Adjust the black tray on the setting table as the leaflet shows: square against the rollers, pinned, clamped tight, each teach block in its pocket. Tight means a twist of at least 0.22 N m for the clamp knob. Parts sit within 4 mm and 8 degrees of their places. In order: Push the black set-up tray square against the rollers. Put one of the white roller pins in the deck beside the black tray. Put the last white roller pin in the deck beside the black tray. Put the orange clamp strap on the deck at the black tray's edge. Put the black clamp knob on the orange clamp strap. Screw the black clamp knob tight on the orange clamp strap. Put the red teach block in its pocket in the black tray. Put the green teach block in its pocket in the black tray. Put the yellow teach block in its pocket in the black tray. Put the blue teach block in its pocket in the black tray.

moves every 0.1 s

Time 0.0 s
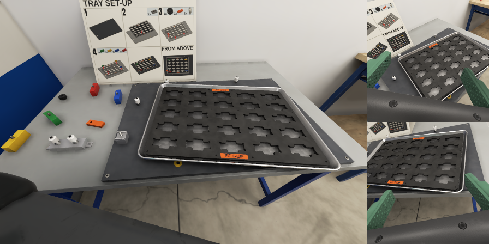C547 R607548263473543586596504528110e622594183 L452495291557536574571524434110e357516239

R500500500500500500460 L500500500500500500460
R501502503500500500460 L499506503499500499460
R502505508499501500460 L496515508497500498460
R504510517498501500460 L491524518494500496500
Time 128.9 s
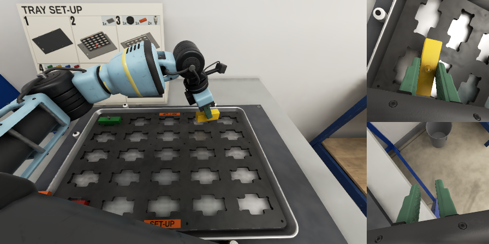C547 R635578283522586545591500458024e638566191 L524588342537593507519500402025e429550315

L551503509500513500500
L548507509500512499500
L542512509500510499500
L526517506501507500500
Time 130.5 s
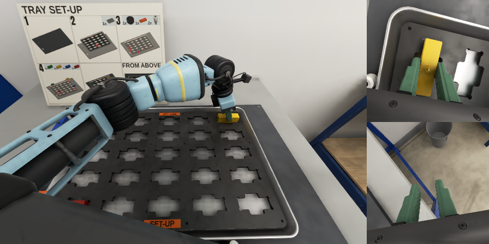C547 R635578283521586545591500458024e637566192 L545601351537593501503500400025e459554312

L500509500500500499500
L500505500
hold
hold
hold
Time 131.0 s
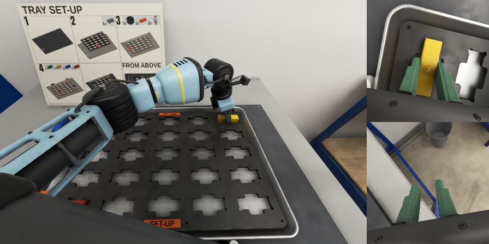C547 R635578283521586545591500458024e637566192 L545602351538593501503500400025e458556312

L500502500500500500514
L500502500500500500511
hold
hold
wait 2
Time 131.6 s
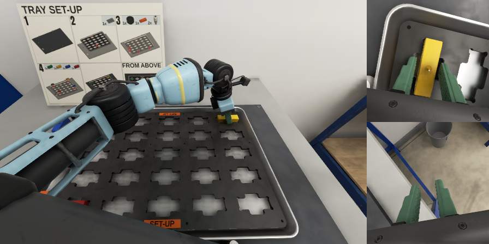C547 R635578283521586545591500458024e637566192 L545603351538593501503500400036e458556312

L499488500
L495477500500499500513
L479473500500494500500
L461476500501490500500
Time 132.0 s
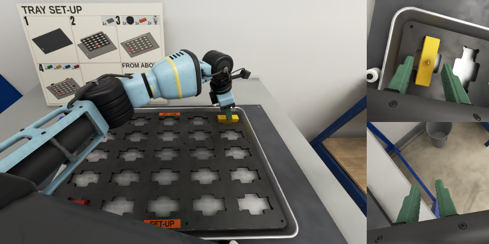C547 R635578283521586546591500458024e637566192 L541595351538593503507500400049e453552314

L449484500501487499500
L445493499501486499500
L444499499501485499500
L444500499501484499500
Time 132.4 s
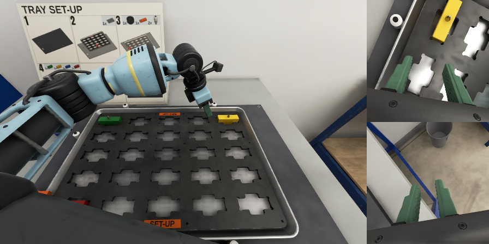C547 R635578283521586546591500458024e637566192 L518591350538592513527502404049e428552315

L444500499500484499500
L443500499500484499500
L443500499501484500500e449497483
L443500498501484500500e451496480
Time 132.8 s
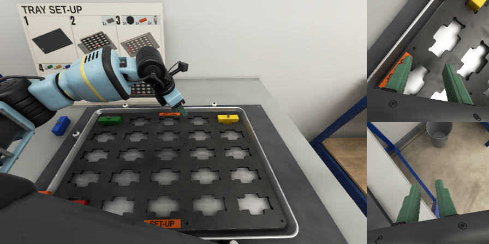C547 R635578283521586546591500458024e637566192 L494591350535591523550503413049e404552310

L444500499501484499500e453497477
L443501499501483499500
L444499499501483499500
L444500499501483500500
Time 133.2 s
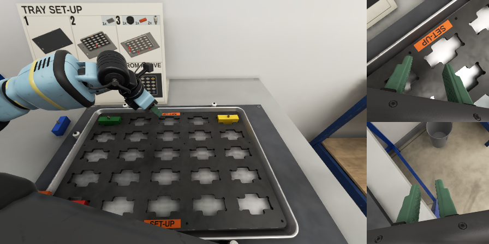C547 R635578283521586546591500458024e637566192 L469590349529590533570503429049e384551299

L443500499501483500500
L443500498501484499500
L444500498501484499500
L443500498501483500500
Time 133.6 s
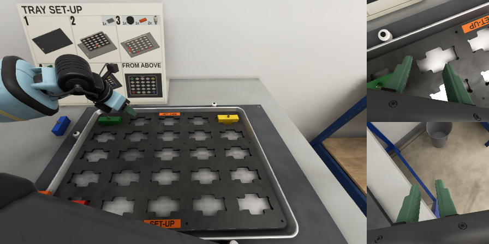C547 R635578283521586546591500458024e637566192 L444591348521589541586503449049e369550284

L443500498501483500500
L443500498501484499500
L443500498501484499500
L443500498500484500500
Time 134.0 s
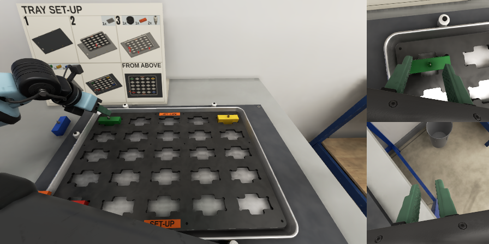C547 R635578283521586546591500458024e637566192 L419590347511588546596502472049e359547267

L444500498501484500500
L443500498501485499500
L442500497501485499500
L444500497501485500500
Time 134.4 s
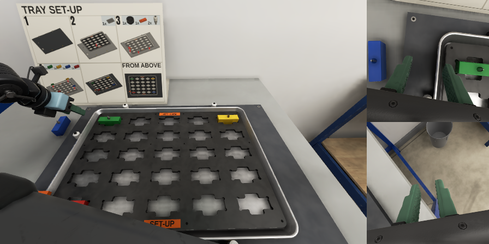C547 R635578283521586546591500458024e637566192 L394590346502587549600501495049e354543253

L444502497501485500500e495497478
L449504498501487500500e496500481
L465509498501491500500
L481513499500495500500
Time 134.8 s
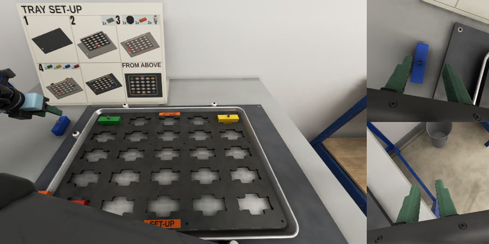C547 R635578283521586546591500458024e638566192 L373592345493587550599500514049e352542245

L493510500
L498503500
hold
hold
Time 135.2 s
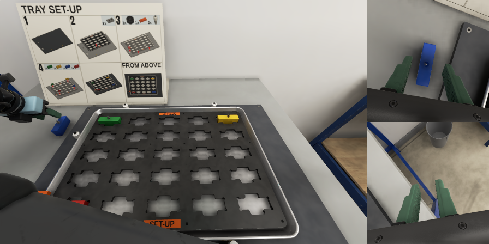C547 R635578283521586545591500458024e637566192 L371595344492587549599500516049e352542245

hold
hold
L501507500
L501515501
L500521502
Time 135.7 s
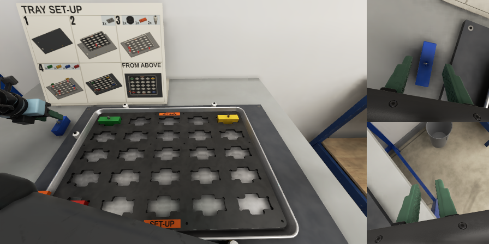C547 R635578283521586545591500458024e637566192 L371598345492587549599500516049e352542246

L500524503
L501520503500499499500
L500514502
hold
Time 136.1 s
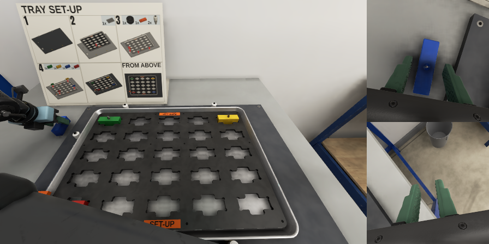C547 R635578283521586545591500458024e637566191 L371606346492587549599500517049e353543248

L500502500
hold
L500500500500500500493
L500500500
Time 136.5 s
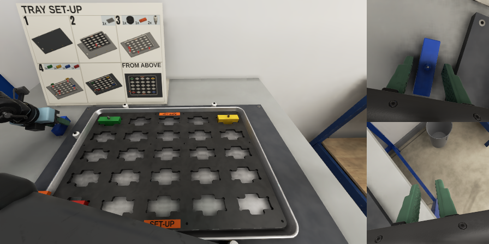C547 R635578283521586545591500458024e637566192 L371607346492587549599500517042e353543248

L500500500500500500493
L500500500500500500493
L500500500500500500493
L500500500500500500493
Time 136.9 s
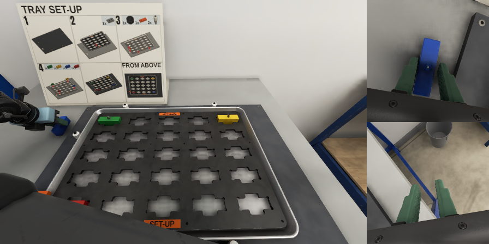C547 R635578283521586545591500458024e637566192 L371607346492587549599500517028e353543248

L500500500500500500493
L500500500500500500493
L500500500500500500493
hold
L500500500500500500493
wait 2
L500489500
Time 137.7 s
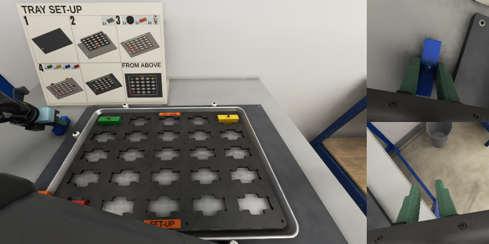C547 R635578283521586545591500458024e637566192 L371607346492587549599500517025e353543248

L501477500500501501500
L508464498501502501500
L517458495501504500500
L532467491500507500500
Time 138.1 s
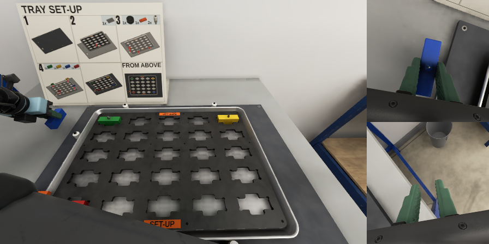C547 R635578283521586545591500458024e638566192 L375593345493586550599500513025e353542246

L544480489500511500500
L551491488500513500500
L553497488500513499500
L554500489500514499500
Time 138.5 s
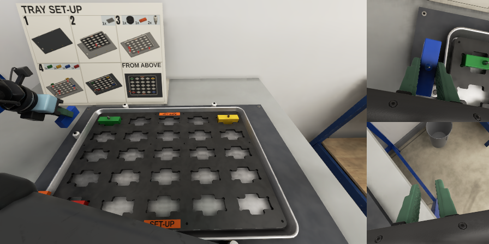C547 R635578283521586545591500458024e637566192 L396588339502587550600500496025e353542248

L554500490500514500500
L554499491500514500500
L555500491500514499500
L554500490500514499500
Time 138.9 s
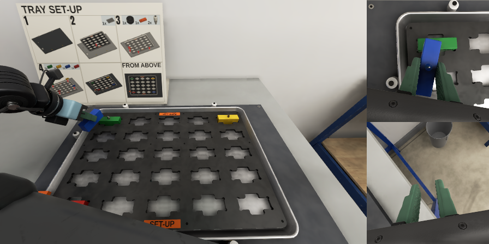C547 R635578283521586545591500458024e637566192 L420588335513587548597500474025e355544258

L553499490500515500500e511506532
L554499490500515500500e515503535
L554499490500515499500
L553500488500515499500
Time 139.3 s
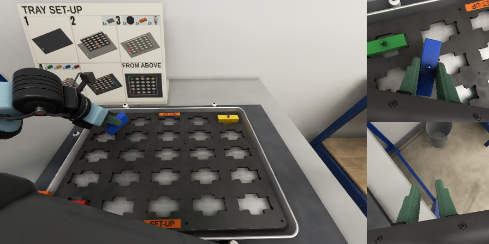C547 R635578283522586545591500458024e637566192 L440588332522587545590500456025e362547273

L553499486500515499500
L553499484500515500500
L552499482500515500500e530504536
L551499481500515499500e532502533
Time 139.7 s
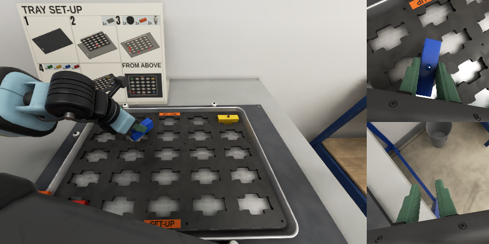C547 R635578283522586545591500458024e638566192 L464588325531587539577500437025e374550289

L550499479500515499500e533503531
L549499476500514499500e537504530
L548500473500514500500e539504529
L546499471500514500500e541503526
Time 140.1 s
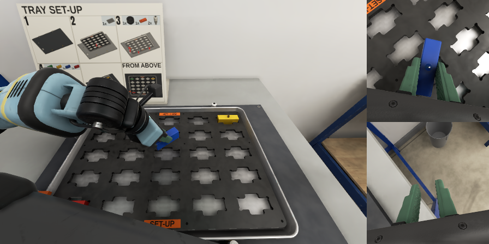C547 R635578283521586545591500458024e637566192 L485588316539587531562500421025e391552303

L545499469500514499500e542502523
L543499468500514499500e543502520
L543499466500514499500e547502517
L542498467500513499500e548501514
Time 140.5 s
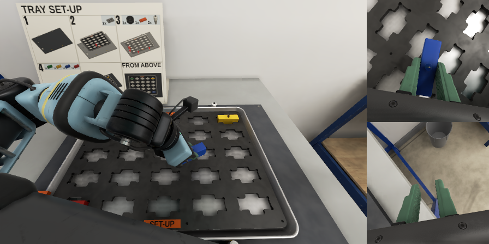C547 R635578283522586545591500458024e638566192 L507588300546587521541500409025e410552312

L543499466500513500500e551500512
L543499467500513500500e552500508
L544498467500513499500e552500504
L543499469499513499500e551500500
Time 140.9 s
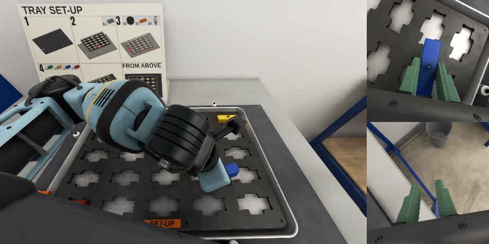C547 R635579283522586545591500458024e637566192 L526588286549587511522500403025e433553316

L544500471500513500500
L542504475500511499500
L538509479500510499500
L523515487500506499500
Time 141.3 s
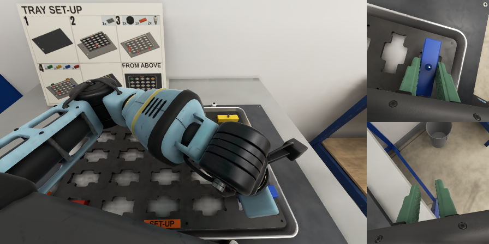C547 R635578283521586545591500458024e637566192 L543590276550587503507500400025e453554313

L509517495500502500500
L502511500
hold
hold
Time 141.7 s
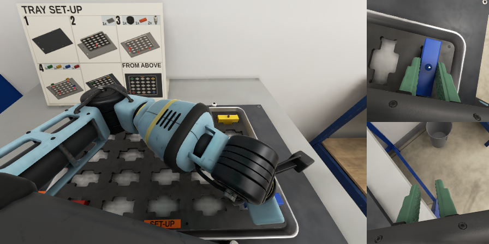C547 R635578283521586545591500458024e637566192 L548596273550587502503500400025e456557312

L499499500
L499500500
L497502500
L496505501
L497506501
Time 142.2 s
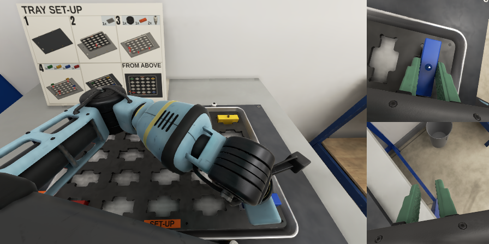C547 R635578283521586545591500458024e637566192 L547597274550587502503500400025e455558312

L499508500
L500510500
L500512500
L500511500
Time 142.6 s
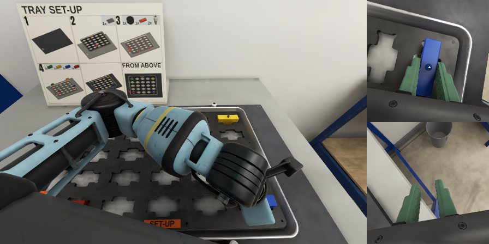C547 R635578283521586545591500458024e637566192 L546601274550587502503500400025e454560312

L499510500
L500505500
L500501500
hold
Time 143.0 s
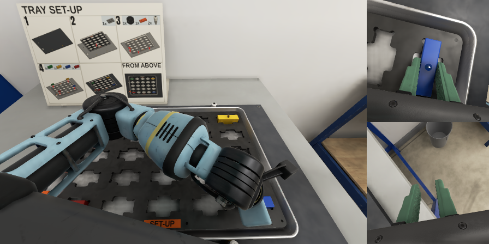C547 R635578283521586545591500458024e637566192 L546604274550587502503500400025e454562312

hold
L500501500500501500515
L500501500500501500511
hold
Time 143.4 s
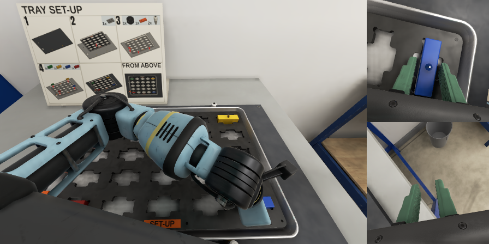C547 R635578283521586545591500458024e637566192 L546604274549587501502500400036e454562312

hold
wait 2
L500490500
L500478500e501484503
L500465500e502475504
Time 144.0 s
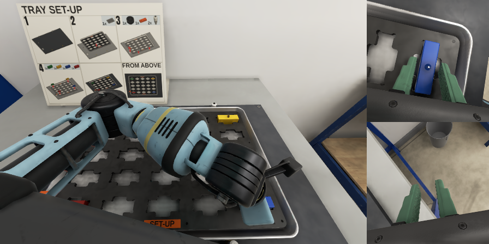C547 R635578283521586545591500458024e637566192 L546599274550587501502500400036e454559312

L500456500
L499451501
L499454501
L500465500
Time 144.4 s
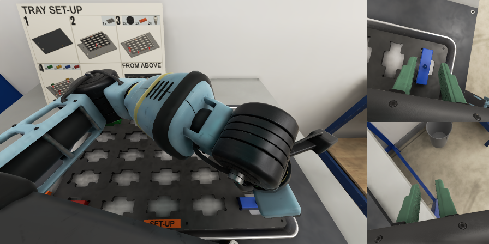C547 R635578283521586545591500458024e637566192 L546581274550587501502500400036e455547313

L501477500
L500489500
L500497501
hold
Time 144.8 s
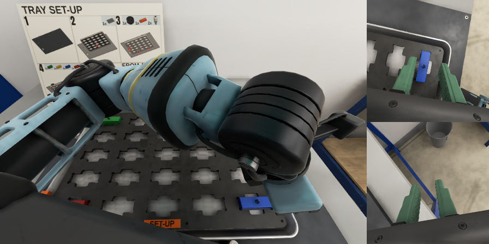C547 R635578283521586545591500458024e637566192 L546573274550587501502500400036e456543313

L500500500
hold
hold
hold
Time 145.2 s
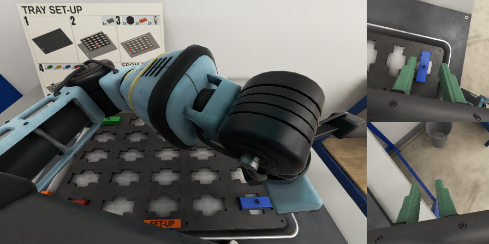C547 R635578283521586545591500458024e637566192 L546573274550587501502500400036e456543313

hold
hold
hold
